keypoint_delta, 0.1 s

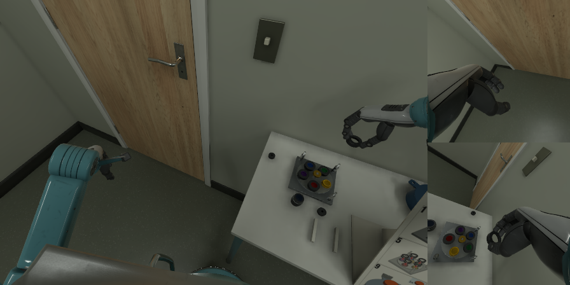R 393 416 336, 0 100 0, -58 0 81, 27, tips 16 26 124, 24 68 125, 6 68 125. L -327 530 301, 0 100 0, 59 0 -81, 34, tips 15 -22 124, 24 -71 125, 7 -71 125. Base. Head 10 52. Camera 619, 0 79 61, 100 0 0

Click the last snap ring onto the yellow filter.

R495507489489499510511499488t501521493i499490497m500490496 L500500500503500496498500503t500500500i500500500m500499500 B500500500
